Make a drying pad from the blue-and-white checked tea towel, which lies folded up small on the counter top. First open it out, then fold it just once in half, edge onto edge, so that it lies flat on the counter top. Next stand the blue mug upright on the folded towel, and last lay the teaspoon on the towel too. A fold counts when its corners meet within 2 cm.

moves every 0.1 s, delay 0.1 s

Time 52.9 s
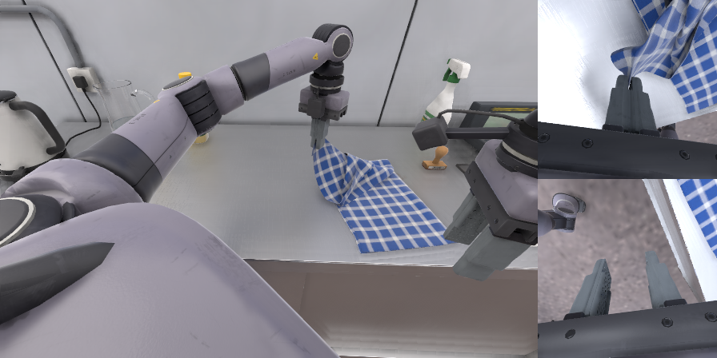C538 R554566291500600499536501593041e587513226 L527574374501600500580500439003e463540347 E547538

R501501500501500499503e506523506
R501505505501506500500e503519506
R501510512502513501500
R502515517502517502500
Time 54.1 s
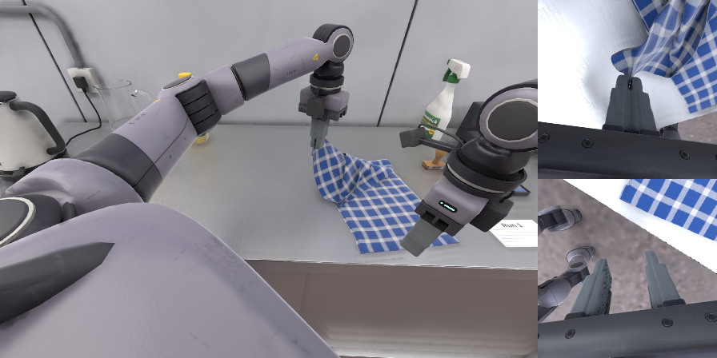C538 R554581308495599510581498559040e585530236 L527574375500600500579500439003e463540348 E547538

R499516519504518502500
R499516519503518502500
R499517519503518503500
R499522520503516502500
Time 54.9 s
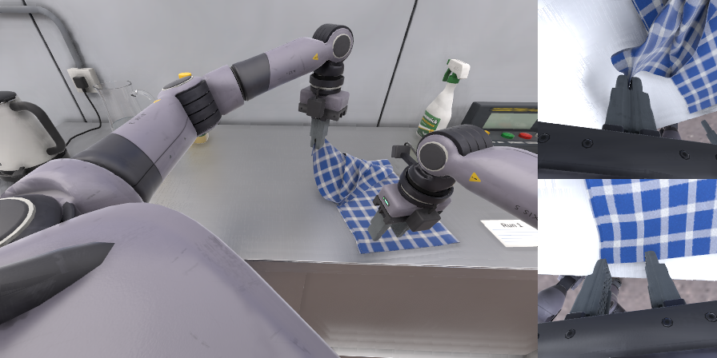C538 R554598326497598518599500515040e573540246 L527574375500600500579500439003e463540347 E547538

hold
hold
R498504501501501499500
R497508503502501499500
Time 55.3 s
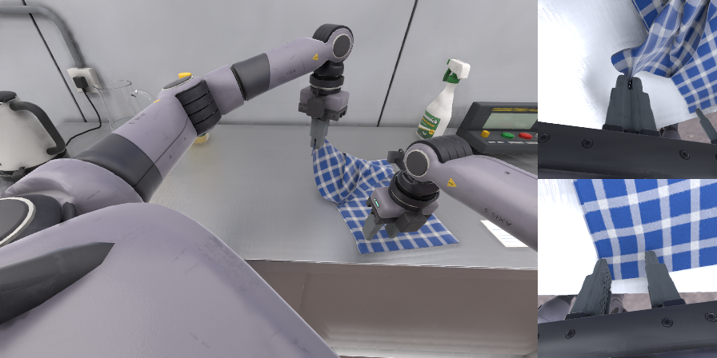C538 R553602329498598519600500509040e570543248 L527574375500600500579500439003e463540347 E547538

R497509502
R499508500
R499507500
R500505500
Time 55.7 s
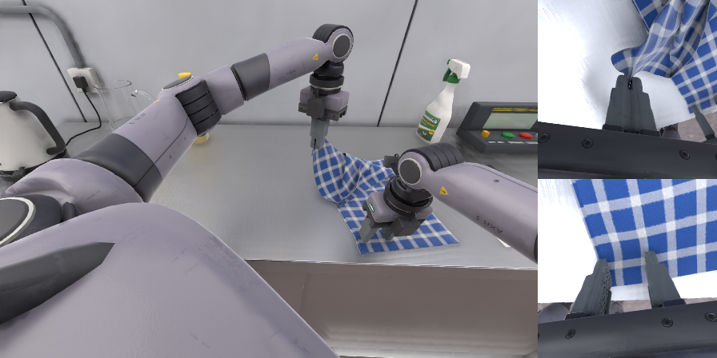C538 R553605329499598521600499508040e569544248 L527574375500600500579500439003e463540347 E547538

hold
hold
hold
R500500500500500501500
R500501500
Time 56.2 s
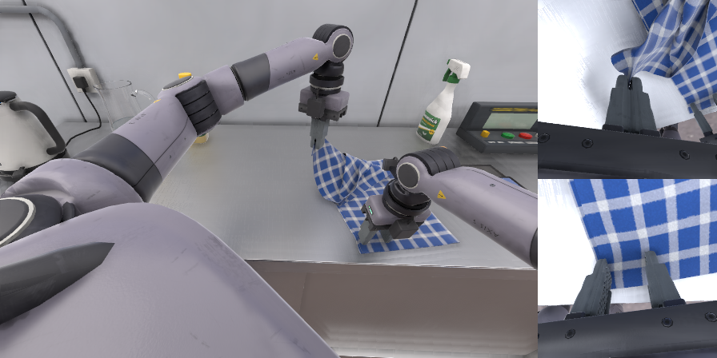C538 R553607329499598521600499509040e569545248 L527574375500600500579500439003e463540347 E547538

hold
hold
hold
R499502499
R499503499499501500500
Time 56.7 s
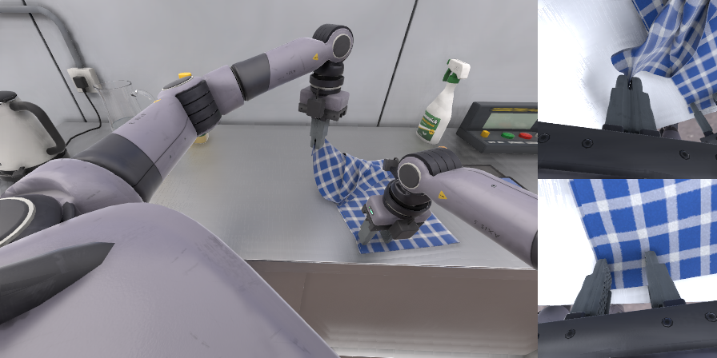C538 R553607329498598521600500509040e569545248 L527574375500600500579500439003e463540347 E547538

hold
hold
hold
hold
R500500501501499500500
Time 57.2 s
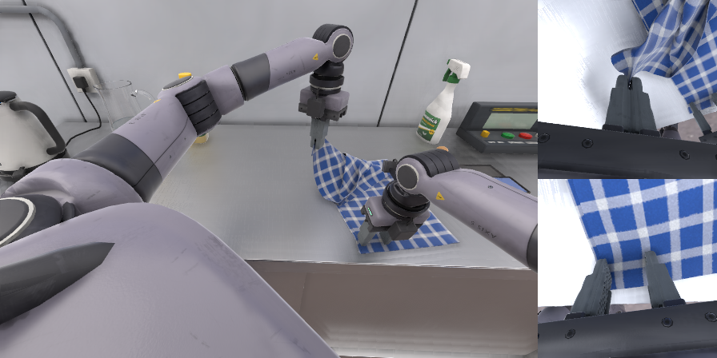C538 R552608329498598520600500508040e569546248 L527574375500600500579500439003e463540348 E547538

hold
R501501500
hold
hold
R500500500
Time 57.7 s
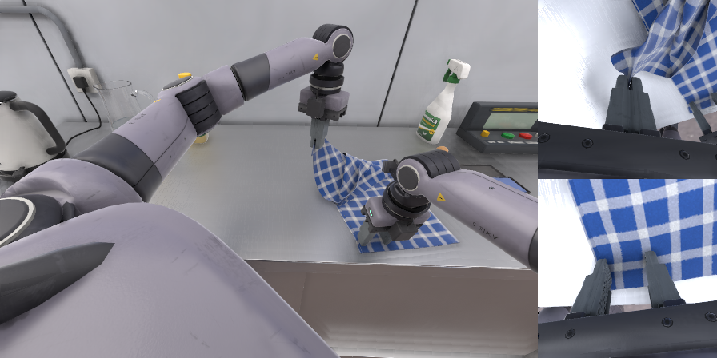C538 R552608329498598521600500509040e569546248 L527574375500600500579500439003e463540347 E547538

R500500500500500500490
R500500500500500500490
R500501500500500500490
hold
R500501500500500500490
R500500500500500500490
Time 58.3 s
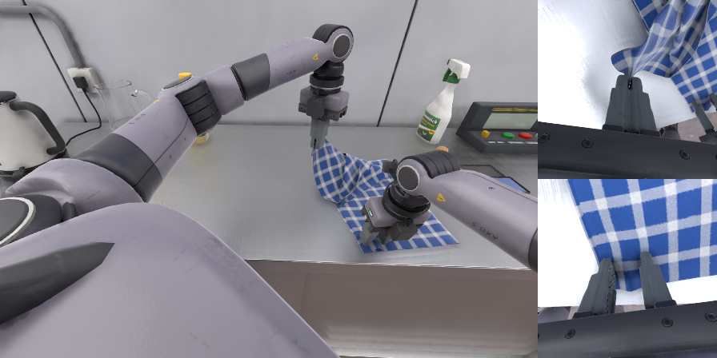C538 R552608329498598521600500509030e569546248 L527574375500600500579500439003e463540348 E547538

R500500500500500500490
R500500500500500500490
R500501500500500500490
R500501500500500500491
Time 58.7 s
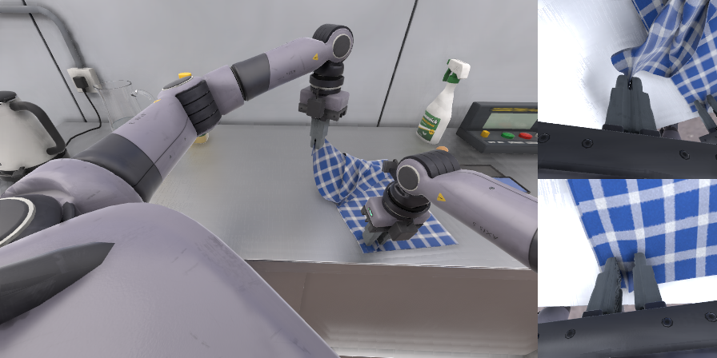C538 R552608329498598521600500509010e569546248 L527574375500600500579500439003e463540348 E547538

R500501500500500500495
hold
hold
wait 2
R501489501503498498500 L498489507504505498500
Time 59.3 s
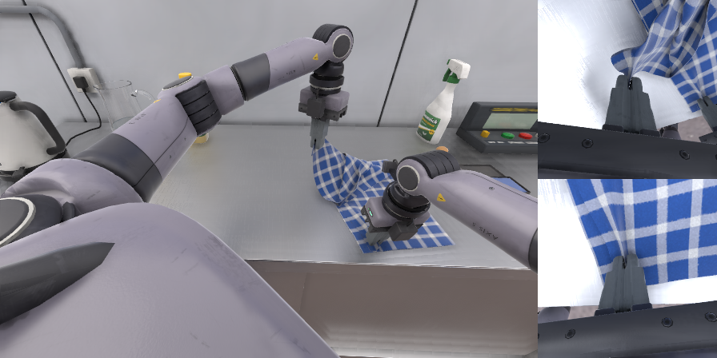C538 R552608329498598521600500509003e569546248 L527574375500600500579500439003e463540348 E547538

R503477502506496496500 L497477514509511496500
R505466503509495495500 L495469517512514495500
R505463504510494495500 L496469516512515495500
R506460505511493494500 L495469519512515495500
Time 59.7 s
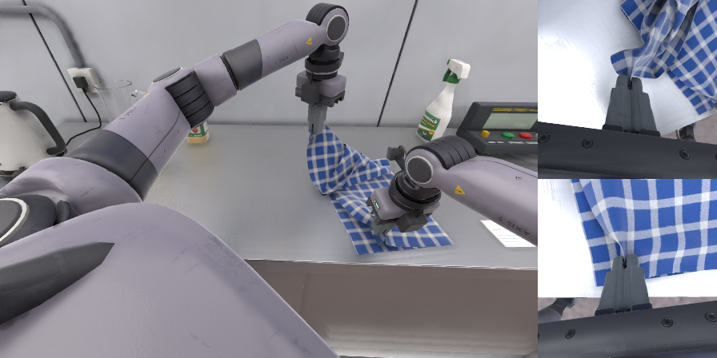C538 R554598330502595530599494514003e574541245 L526565380506599512569505428003e460537348 E547538

R507458506511493494500 L493468521512515495500
R509458506511494493500 L491468521513514498500
R510460507511494492500 L490471520514513500500
R511461507511493491500 L489473520514513503500
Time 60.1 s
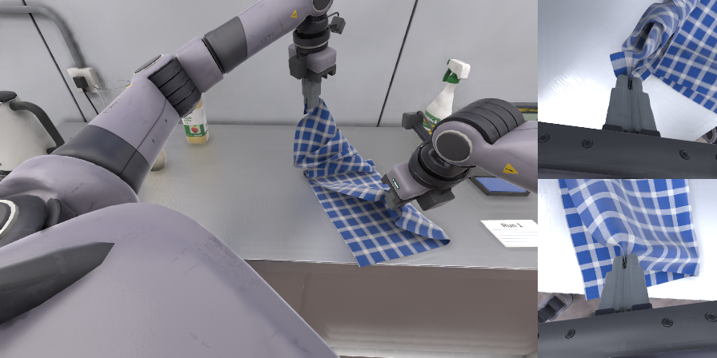C538 R557580333508589545596481521003e579531241 L523551388515595528553516416003e456532348 E547538

R512462507511493491500 L488474521514513504500
R513461508511494491500 L488473522515513504500
R513460509511494491500 L487473522515512504500
R513460509511493490500 L486472523515512504500
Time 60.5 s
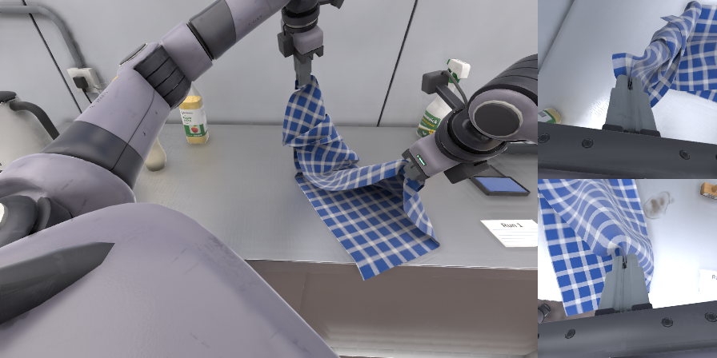C538 R562564336514579560590465525003e582524236 L518540397517588544535536414003e452528347 E547538

R514460509511493490500 L486473523514512505500
R515460509511494491500 L486474523514512505500
R515461510512494491500 L485474524515512504500
R517462512512495490500 L484474525515512505500
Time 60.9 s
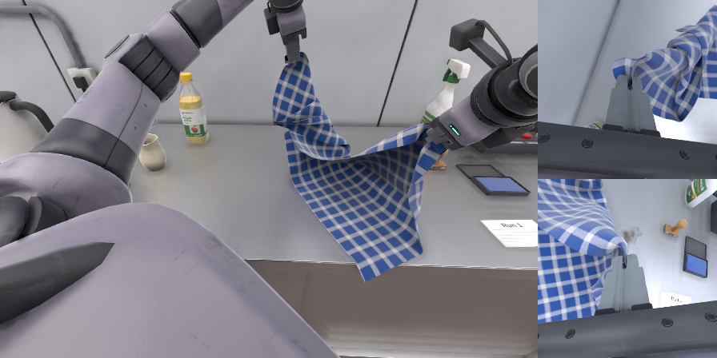C538 R568547340518566573581448527003e584518232 L512529407521579558517556419003e448525346 E547538

R516465513511496489500 L484476524515511506500
R518464514511497488500 L484478525515509508500
R517466514510498488500 L484479524515507510500
R518467515510499488500 L483480525515506511500
